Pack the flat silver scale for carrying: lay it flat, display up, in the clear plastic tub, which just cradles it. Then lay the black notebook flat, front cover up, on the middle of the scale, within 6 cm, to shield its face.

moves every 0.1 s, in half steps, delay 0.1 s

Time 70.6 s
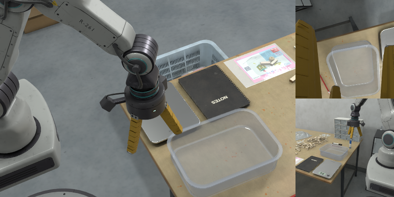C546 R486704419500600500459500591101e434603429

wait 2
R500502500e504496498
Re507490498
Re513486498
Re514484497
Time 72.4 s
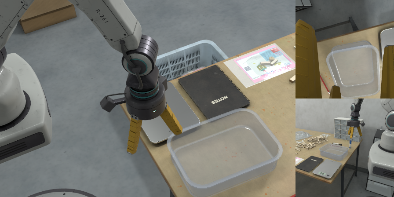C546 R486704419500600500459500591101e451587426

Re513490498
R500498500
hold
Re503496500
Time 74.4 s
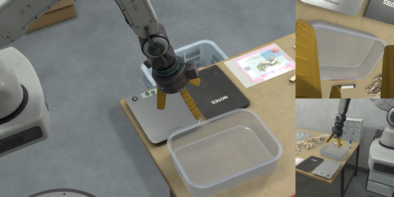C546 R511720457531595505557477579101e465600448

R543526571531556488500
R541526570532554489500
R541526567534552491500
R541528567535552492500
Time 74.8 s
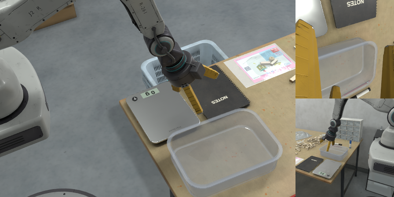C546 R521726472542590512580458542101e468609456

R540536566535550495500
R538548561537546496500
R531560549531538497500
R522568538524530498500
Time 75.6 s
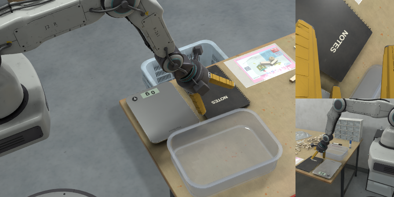C546 R533748491553582521585450480101e473638467

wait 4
R500498497
hold
hold
hold
R498520496
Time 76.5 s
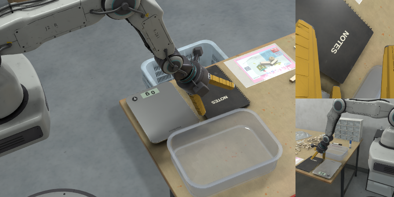C546 R533748491553582521584450480101e473638467

R497536494
R498528496
R500512497
hold
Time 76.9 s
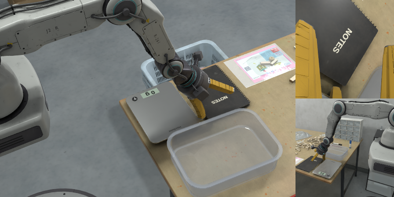C546 R533752490553582521584450480100e474642467

hold
R500496500
R501488501
hold
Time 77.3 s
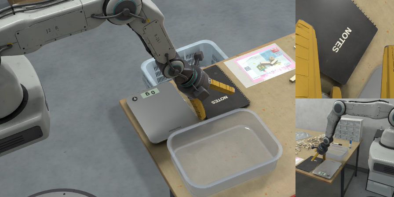C546 R533752490553583520585451479101e474642467

R502500507
R500510503
R500514500
hold
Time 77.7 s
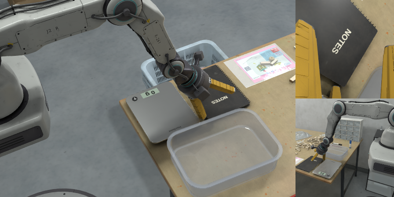C546 R533753490553582521584450480101e474642467

R500502500
hold
hold
R491498492
R483498483500502500500
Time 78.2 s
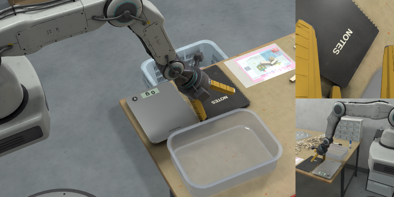C546 R533753490553582521584450480100e474643467

R477500469500504500500
R469500457500506500500
R464502451500508503500
R461502451500508503500
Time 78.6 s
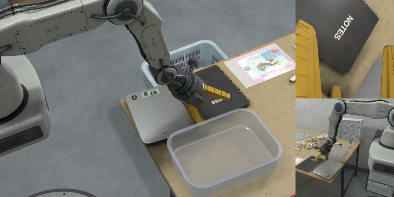C546 R528753484555581520583450477100e474641465

R458502454
R455502457500504500500
R454502461500506500500
R453502463
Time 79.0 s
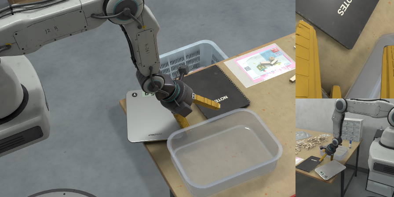C546 R520753475555581517582450474099e475638462

R450502466500504503500
R450500471
R451500478500502500500
R454500481
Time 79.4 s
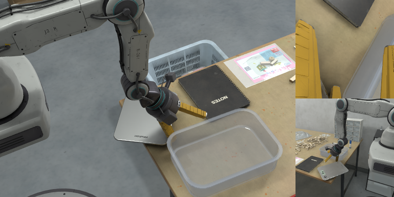C546 R509753469555582516582450472101e476637459

R459502485
R469496489
R487472493501502501500
R498450493503506500500
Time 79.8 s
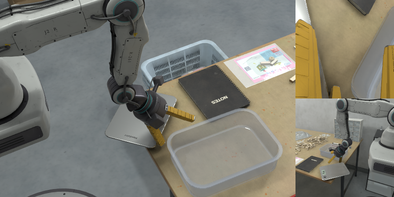C546 R501752466555582516582450472101e476637459

R471460489510514501500
R432486487518526504500
R401500485528534505500
R385502481531538505500
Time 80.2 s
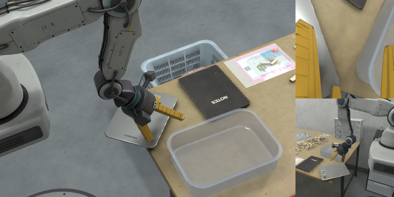C546 R492745464556581516578455456101e475631459

R394502481528536505500
R412502485526530505500
R449502493514516503500
R483502498
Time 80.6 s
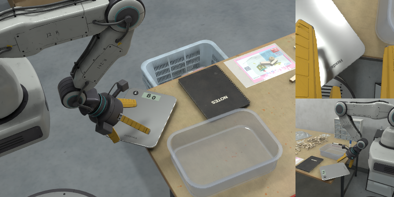C546 R471745461557580518566469431101e475643462

hold
R500502500500500500500
R500504500
R499522501501500499500
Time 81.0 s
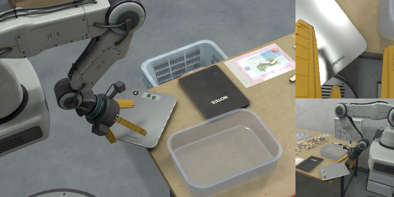C546 R470746461557580519565470431101e475646462

R497542503501500499496
R499556504501498496500
R500560506504498490488
R504548507508498480500
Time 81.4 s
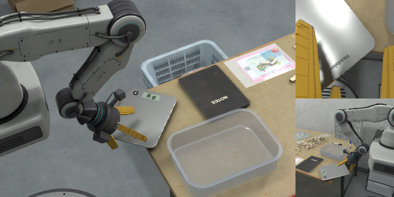C546 R470757462560577521565468431099e474660463

R507530507511498471480
R510514507512498467500
R509504508512498467483
R507500507509498473500
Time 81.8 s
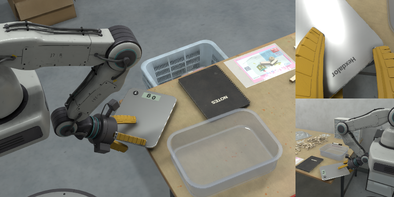C546 R471761463574562526558461429078e471674463

R506498506507498481480
R504498504503498489500
R503494503500498494480
R507482507493494496500
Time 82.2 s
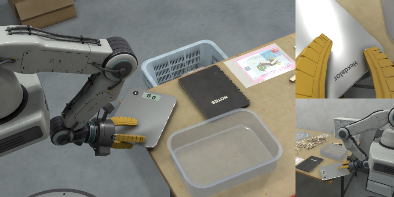C546 R472761464580552530554457428055e467682463

R514470514487490496484
R517462522483486500500
R515458528482484505488
R508458532483482509500
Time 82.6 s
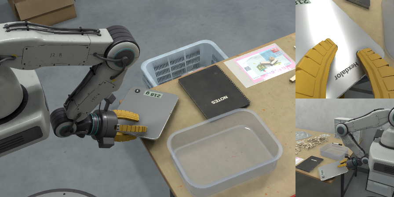C546 R475754468578554531560449438036e469675465

R501460534485482510490
R495460537487482510488
R491460536490484510490
R491466533493488510490
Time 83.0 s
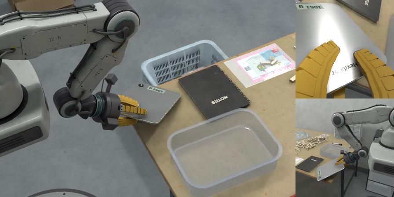C546 R475745475571562535570447452027e471659472

R495470528495490509490
R501468528496492507490
R502466530496492507490
R506468528495492509490
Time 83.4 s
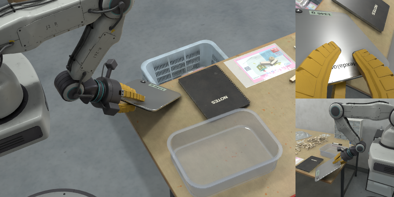C546 R474738481565567537576449459023e469645478

R509470522495494509490
R505480513497496506490
hold
hold
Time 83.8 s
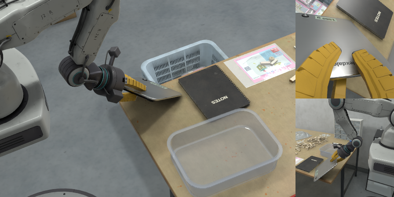C546 R475733485560571537579451464022e466632480

hold
R511488505496498504500
R524474512490494507500
R533462518486492509500
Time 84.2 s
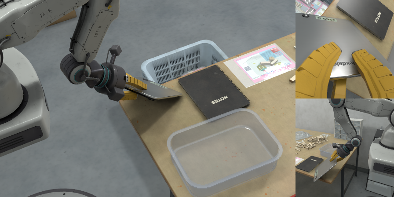C546 R477732486559573536581452466021e466630479

R536456518483490509500
R539452515485490510500
R538446506486494509500
R534436488492502509500
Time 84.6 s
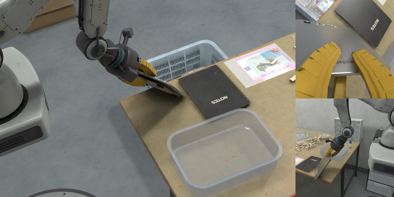C546 R485723490551581531586454478021e460610476

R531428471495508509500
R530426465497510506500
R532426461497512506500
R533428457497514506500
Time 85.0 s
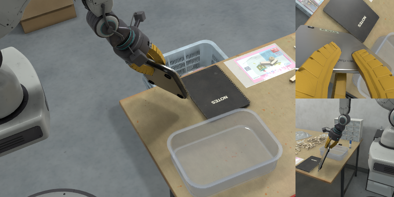C546 R492706484547586523588459474021e450589463

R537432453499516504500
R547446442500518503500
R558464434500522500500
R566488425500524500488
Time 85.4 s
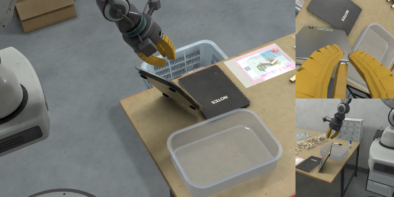C546 R502694472547587516584461463012e446581453

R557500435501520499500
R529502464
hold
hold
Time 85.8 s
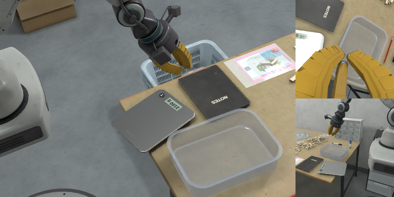C546 R509694464549586512580461455002e449583449

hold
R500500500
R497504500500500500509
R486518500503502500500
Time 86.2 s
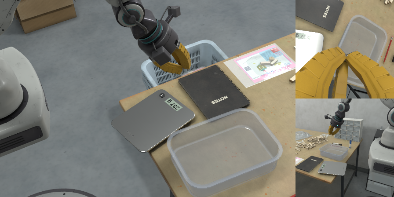C546 R509694464549586512580461455001e449583449

R475534501504504498520
R466548501506506497500
R460554501507506498529
R458556501507506498500
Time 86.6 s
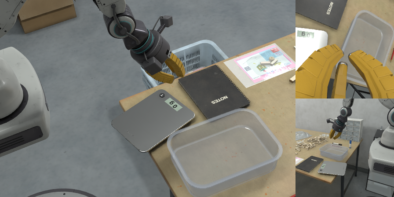C546 R503702464550585513578461451017e452586451

R458556501507506498523
R458558501507506498500
R458558501507506498518
R458558501507506498500
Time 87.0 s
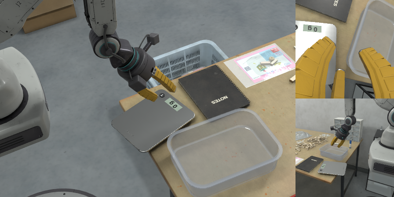C546 R493716465552584515575463445052e462599456

R458556501507506498516
R458556501507506498500
R458556501507506498516
R458558501507506498500
